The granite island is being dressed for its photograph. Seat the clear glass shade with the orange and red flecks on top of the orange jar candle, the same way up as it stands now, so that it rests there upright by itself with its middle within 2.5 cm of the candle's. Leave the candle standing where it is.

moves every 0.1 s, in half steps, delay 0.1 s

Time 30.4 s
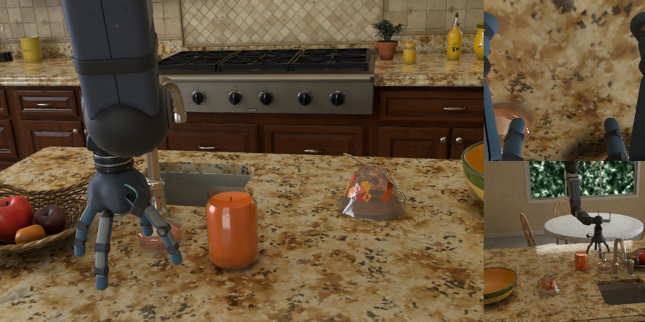C519 R449607443500600500403500523150t500414647i586500647m500586647r414500647e470536389

hold
Ri503500499r497500499
Ri511500495r489500495
Ri517500491r483500491
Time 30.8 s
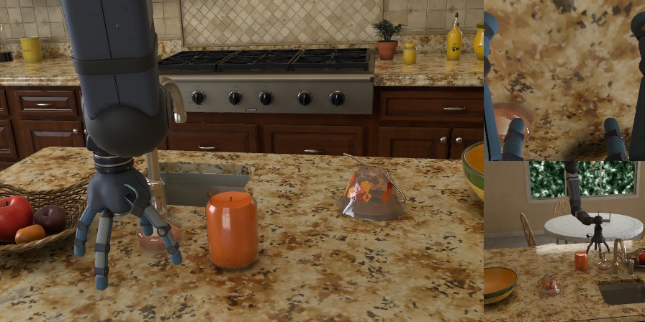C519 R449607443500600500403500523150t500414647i589500646m500586647r411500646e470536389

Ri521500487r479500487
Ri517500489r483500489
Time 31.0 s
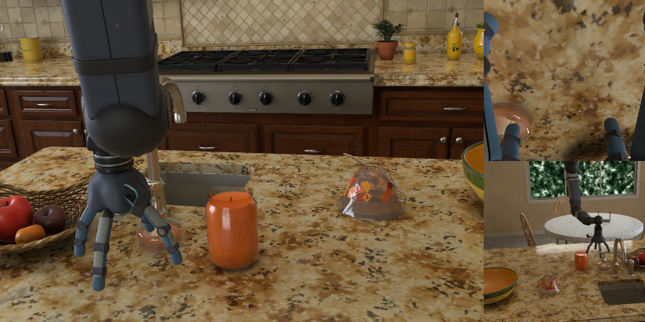C519 R449607443500600500403500523150t500414647i598500641m500586647r402500641e470536389

Ri511500492r489500492
Ri507500494r493500494
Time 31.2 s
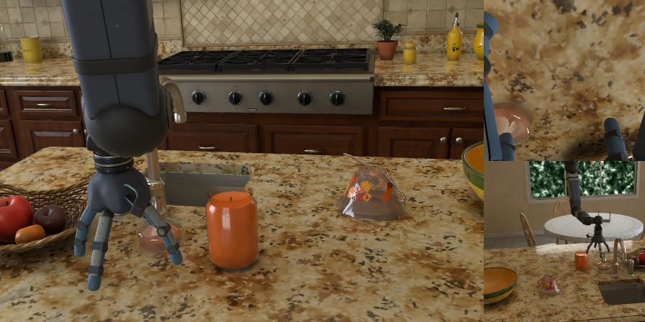C519 R449607443500600500403500523150t500414647i610500633m500586647r390500633e470536389

hold
hold
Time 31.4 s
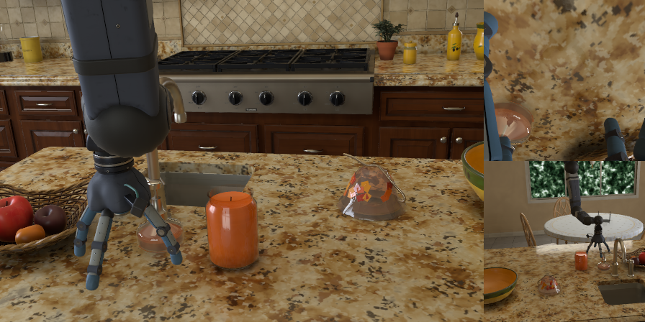C519 R449607443500600500403500523150t500414647i613500630m500586647r387500630e470536389

R504492500508498502500t500504500m500496500
R506480502516498504500t500507500m500493500e505512436
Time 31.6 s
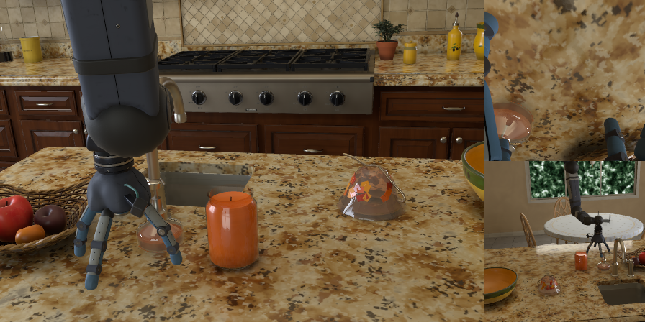C519 R449607443499600502403499523150t500415647i614500629m500585647r386500629e470536387

R508480498516498504500t500510500m500490500e505512424
Rt500510500m500490500e503506454
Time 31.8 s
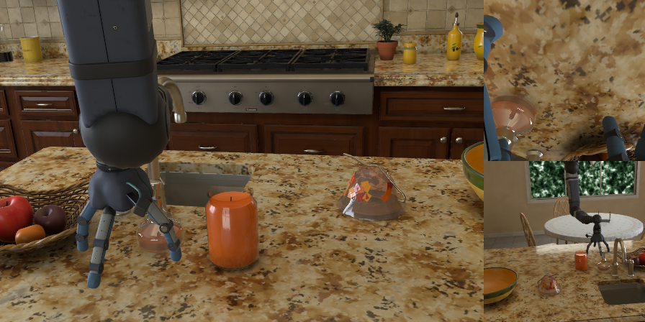C519 R450605443498600508403496522141t500421647i614500629m500578647r386500629e470538379

Rt500509500m500490500
R500496502502500500500t500507500m500490500
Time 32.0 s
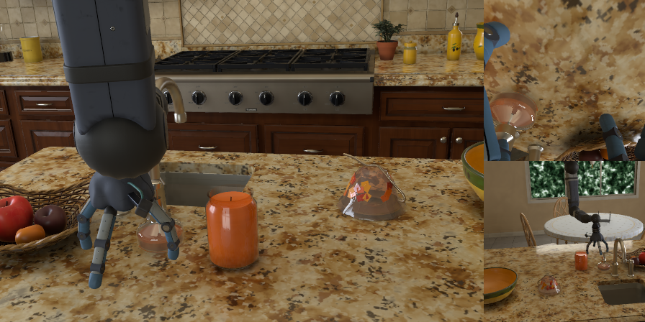C519 R450604443497600509403495522128t500428647i614500629m500572647r386500629e470538377

Rt500505500m500489500
Rt500505500m500489500
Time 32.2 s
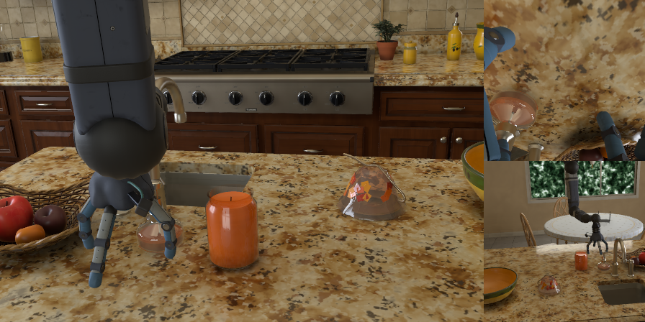C519 R450604443497600509403495522118t500432647i614500629m500566647r386500629e470538377

Rt500506500m500489500
Rt500507500m500489500
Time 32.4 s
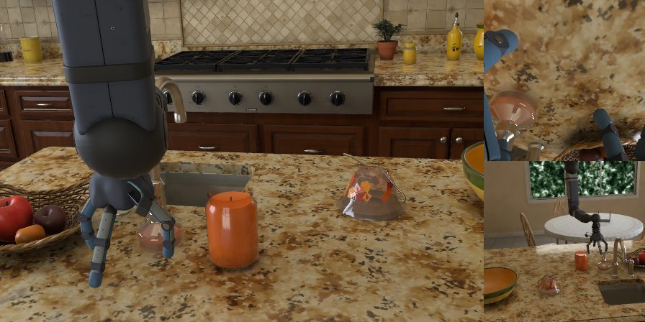C519 R450604443497600509403495522108t500435647i614500629m500559647r386500629e470538377

Rt500508500m500489500
Rt500508500m500489500
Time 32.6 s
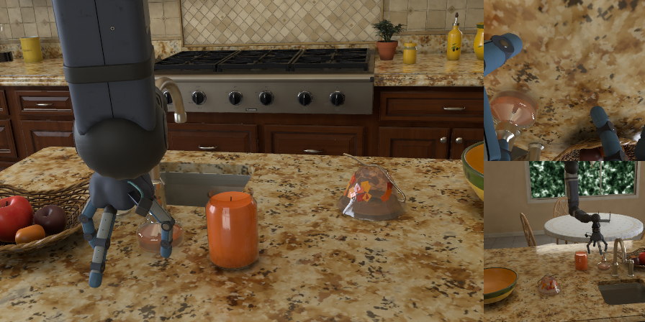C519 R450604443497600509403495522097t500440647i614500629m500553647r386500629e470538377

Rt500508499m500488496
Rt500508499m500488492
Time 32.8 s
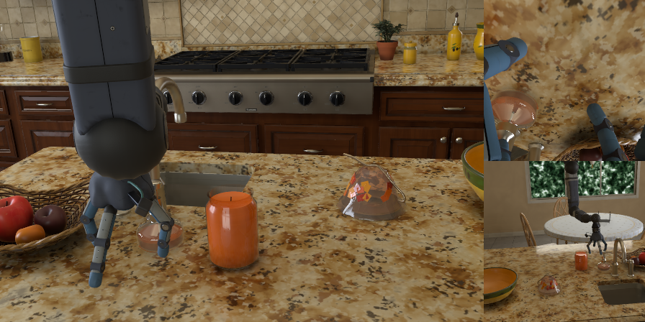C519 R450604443497600509403495522085t500445647i614500629m500546646r386500629e470538377

Rt500508500m500488489
Rt500509500m500490489
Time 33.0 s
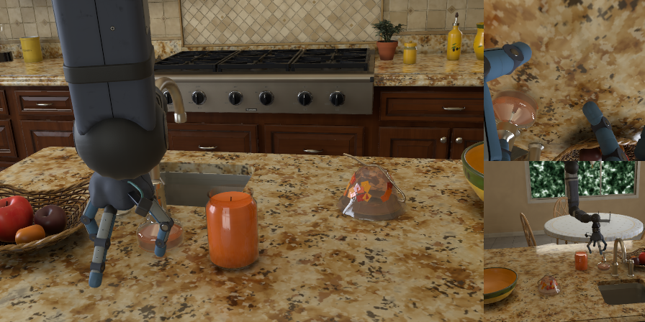C519 R450604443497600509403495522074t500449646i614500629m500539642r386500629e470538377

Rt500510496m500490493
Rt500510492m500490497
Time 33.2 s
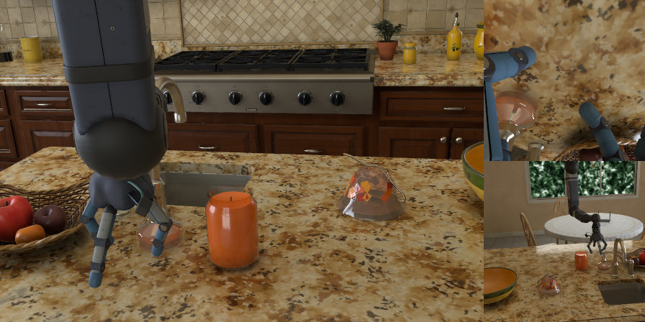C519 R450604443497600509403495522062t500454646i614500629m500533634r386500629e470538377

Rt500510489m500490499
Rt500510490m500494499
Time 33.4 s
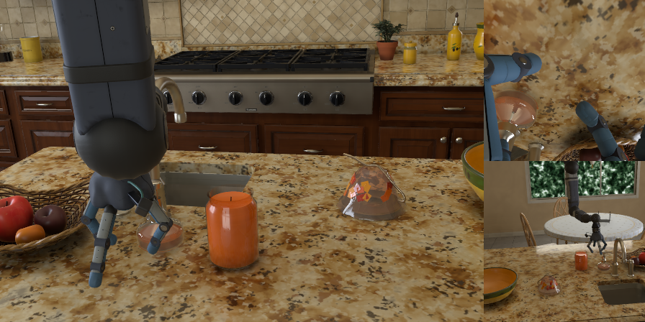C519 R450604443497600509403495522046t500463639i614500629m500525633r386500629e470538377

Rt500510494m500494500
Rt500508497m500496500
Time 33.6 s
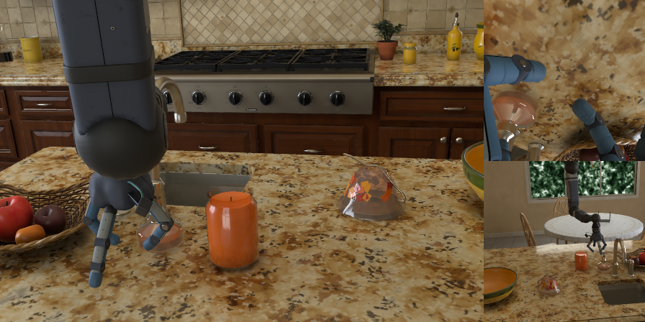C519 R450604443497600509403495522039t500468634i614500629m500523633r386500629e470538377

Rt500507499
Rt500505500
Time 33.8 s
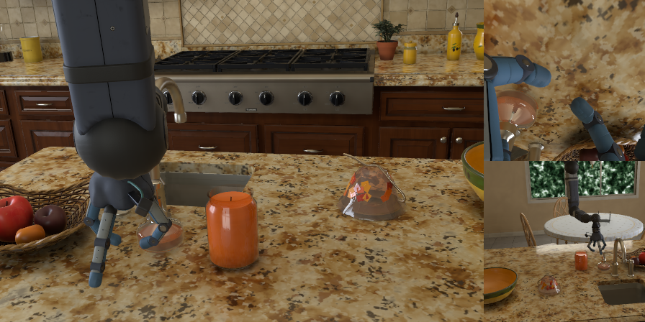C519 R450604443497600509403495522030t500474633i614500629m500520633r386500629e470538377

Rt500505500
hold
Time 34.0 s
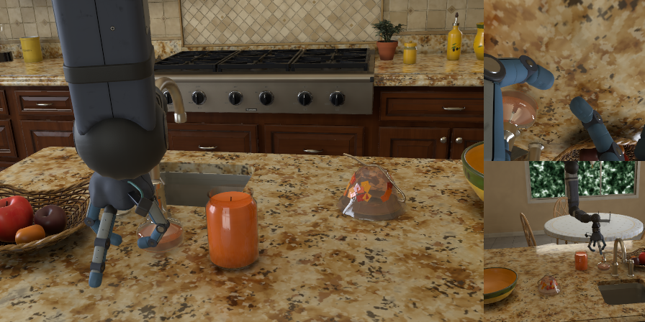C519 R450604443497600509403495522026t500477633i614500629m500519633r386500629e470538377

Rt500504498i499500501m500493497r501500501
Rt500502500i501500500m500499500r499500500
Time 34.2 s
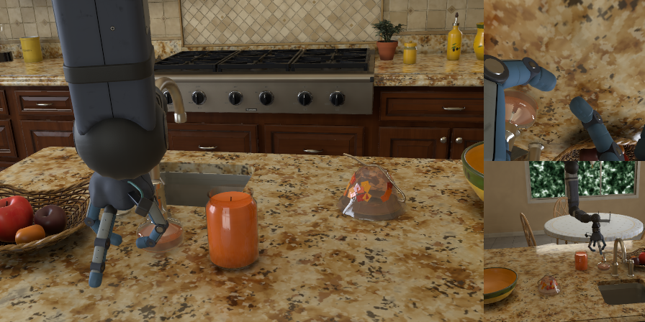C519 R450604443497600509403495522023t500479632i614500629m500518632r386500629e470538377

Rt500502499i500500501m500497498r500500501e500502486
Rt500501501i501500500m500503501r499500500
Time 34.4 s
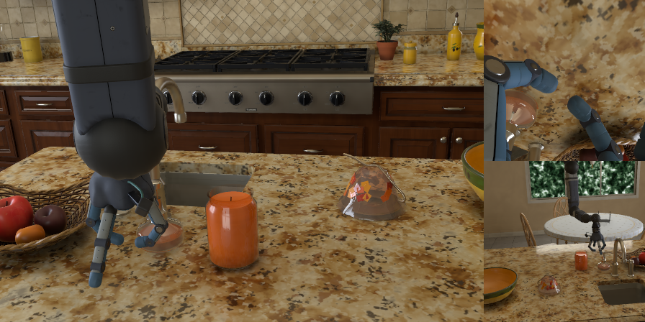C519 R450604444497600509403495522020t500480632i615500629m500516632r385500629e470538376

hold
Re500500486
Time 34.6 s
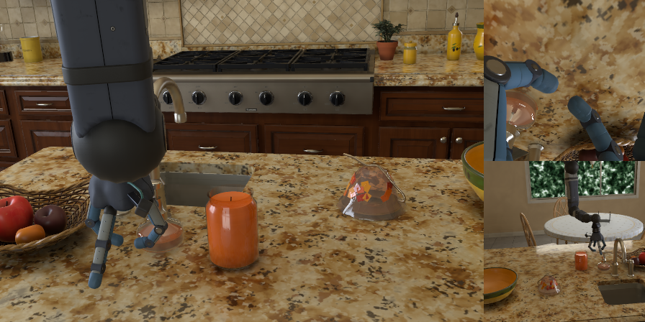C519 R450604443497600509403495522020t500481632i615500629m500517632r385500629e470538375

hold
R504486498510498502500
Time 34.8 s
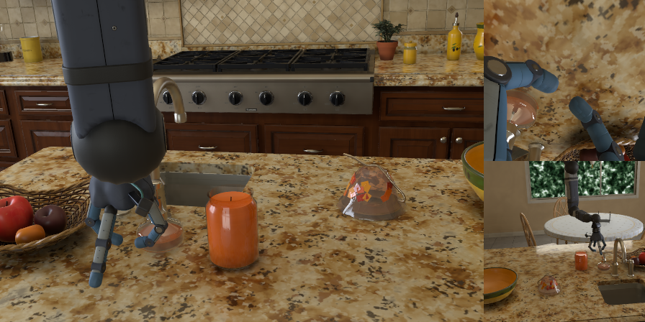C519 R450605443497600509403495522021t500481633i615500629m500519632r385500629e470538374

R514464504524496504500
R524452500532494504500
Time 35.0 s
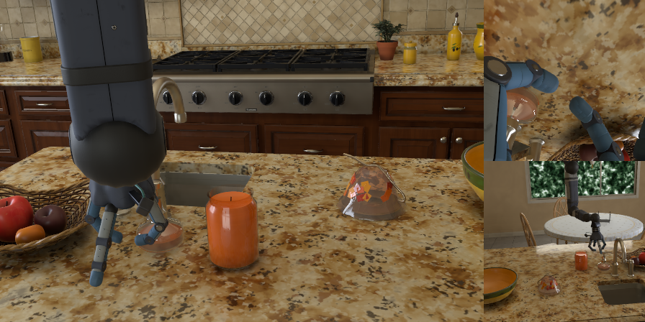C519 R451601444495598517402492520021t500481633i615500629m500519632r385500629e471538369

R530444508536494503500
R536440515538492499500
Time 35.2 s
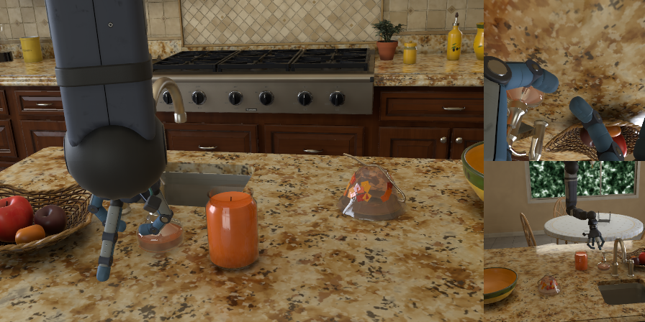C519 R453597444493596526402488517021t500481633i615500629m500519632r385500629e472538365

R542438519538492495500
R548438523536490491500
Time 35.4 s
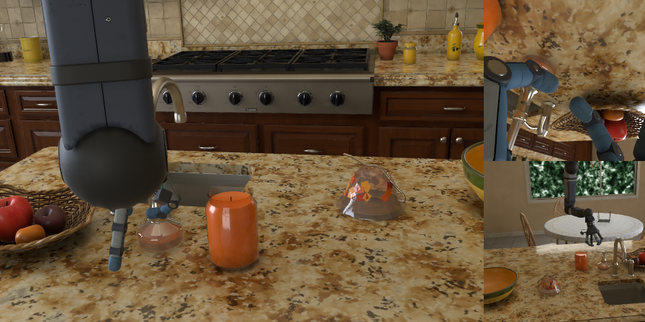C519 R458589447493591541401487511021t500481633i615500629m500519632r385500629e474537355

R554438529534490486500
R559440535530490482500
